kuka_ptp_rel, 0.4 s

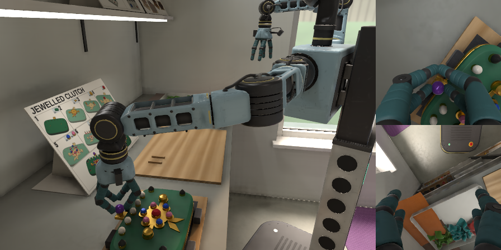R joints -1 141 24 114 -36 85 123, 365 -248 327, 0 0 -100, 0 100 0, 112, tips 19 -66 131, 19 66 131, -19 66 131, -19 -66 131. L joints 90 103 -98 67 -79 78 -155, 292 697 71, 12 -6 -99, -46 -89 0, 0, tips 19 5 130, 19 -6 130, -19 -17 130, -19 16 131. Torso joints 626. Base. Camera -167 1001 476, 58 -73 -36, -78 -62 0

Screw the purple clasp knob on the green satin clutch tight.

R: PTP_REL {A1 -0.08, A2 0.05, A3 0.03, A4 -0.06, A5 0.01, A6 -0.02, A7 -0.01}
L: PTP_REL {A1 -0.01, A2 -0.07, A3 -0.02, A4 -0.09, A5 0.03, A6 -0.01, A7 -0.02}
L: GRIP(17.1)
L: SET_thumb({thumb_x 0.0, thumb_y 22.5, thumb_z 4.4})
L: SET_index({index_x 0.0, index_y -25.7, index_z 7.3})
L: SET_middle({middle_x 0.0, middle_y -17.5, middle_z 6.4})
L: SET_ring({ring_x 0.0, ring_y 19.4, ring_z 6.8})
